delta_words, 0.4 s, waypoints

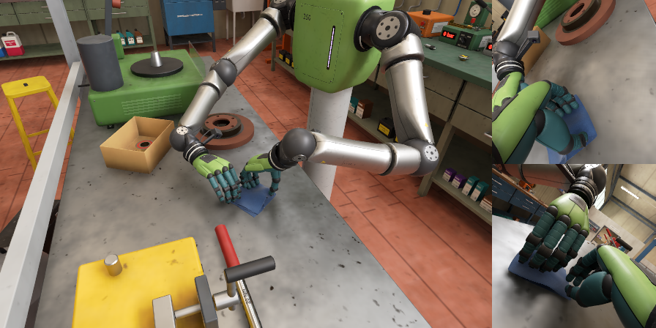R -37 558 625, 41 81 -42, 55 -59 -59, 3, tips 15 38 124, 21 56 126, 4 56 125, -12 57 122, -28 59 110. L 44 560 663, -2 100 1, 72 2 -70, 41, tips 15 -18 124, 21 -75 125, 4 -74 124, -13 -76 122, -28 -77 109. Camera 581, 0 59 81, 100 1 0

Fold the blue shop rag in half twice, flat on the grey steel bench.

R left 1 up 5 tipaway 0 open 5t499495500i500500500m500501500r500500500l500500500 L right 1 up 4 near 3 tipaway 1 cw 1 tipleft 1 open 2t499500500i500500500m500497502l500500500
